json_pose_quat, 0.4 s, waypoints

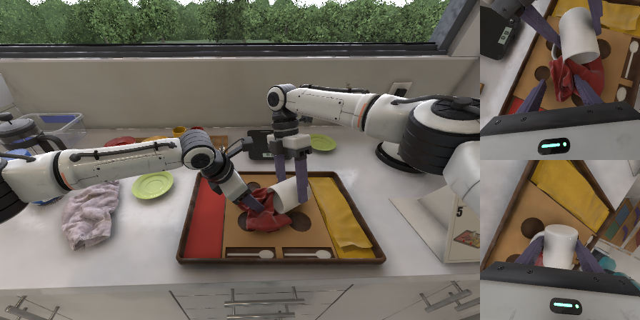R 505 -172 58, -41 -14 -90, -84 -34 43, 77. L 513 -57 33, 24 -46 -85, -91 -42 -2, 73. Base. Head -3 39. Camera 155 -5 465, 78 -4 -63, -5 -100 0
{"right": {"position": [0.505, -0.172, 0.058], "rotation": [0.178, 0.807, -0.548, -0.131], "gripper": 0.077}, "left": {"position": [0.513, -0.057, 0.033], "rotation": [0.136, 0.810, -0.521, 0.233], "gripper": 0.073}, "base": [0.000, 0.000, 0.000], "head": [-0.053, 0.680]}

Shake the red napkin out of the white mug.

{"right": {"rotation": [0.179, 0.807, -0.548, -0.130], "gripper": 0.068}, "left": {"position": [0.511, -0.057, 0.032], "rotation": [0.134, 0.811, -0.518, 0.238], "gripper": 0.054}}
